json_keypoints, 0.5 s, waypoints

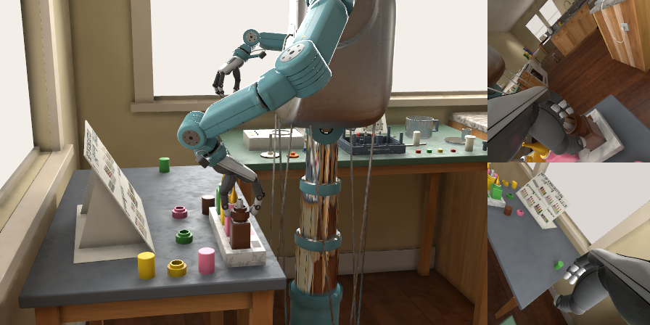R 299 -449 278, 0 0 -100, 87 50 0, 35, tips 16 22 124, 21 72 126, 4 72 125. L 242 410 127, 0 0 -100, 96 28 0, 47, tips 16 -15 124, 22 -77 126, 4 -77 125. Base. Camera 233 1664 588, 0 -96 -26, -100 -1 1
{"right": {"points": [298.8, -449.4, 397.7, 275.2, -462.5, 277.6, 322.9, -435.2, 277.8], "thumb": [15.6, 21.9, 124.5], "index": [21.2, 71.7, 125.7], "middle": [4.4, 72.2, 125.5]}, "left": {"points": [242.3, 409.8, 247.3, 274.3, 419.6, 127.3, 209.9, 400.8, 127.4], "thumb": [15.8, -14.8, 124.5], "index": [21.8, -77.2, 125.6], "middle": [3.6, -76.7, 125.4]}, "base": [0.0, 0.0, 0.000]}

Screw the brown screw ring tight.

{"right": {"points": [298.4, -449.2, 397.8, 274.9, -462.4, 277.6, 322.9, -435.1, 277.9], "thumb": [15.8, 21.1, 124.4]}, "left": {"points": [242.0, 407.9, 246.9, 251.6, 443.2, 126.9, 233.9, 372.6, 126.8], "thumb": [14.8, -12.8, 124.5], "index": [21.1, -80.4, 125.6], "middle": [3.6, -80.6, 125.3]}}
